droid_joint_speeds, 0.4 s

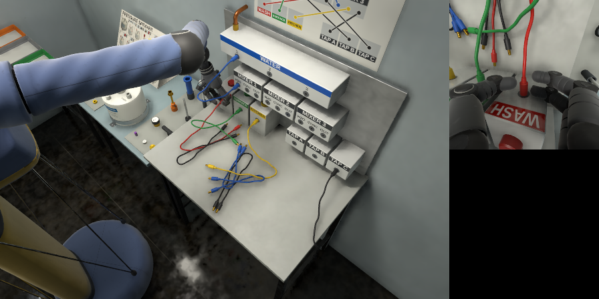R joints 80 10 -112 65 -74 -13 54, 889 -90 882, 11 -27 -96, -5 96 -28, 24, tips 0 -24 158, 15 22 160, -15 23 160. Torso joints 922. Base. Camera 255 -969 1961, 35 49 -80, 76 -64 -6

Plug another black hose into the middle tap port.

[0.02, 0.02, 0.02, 0.08, -0.04, -0.01, 0.05, 0.84, 0.000, 0.000, 0.000, 0.000, 0.000, 0.000, 0.000, 0.000, 0.000, 0.000, 0.000, 0.000, 0.000]
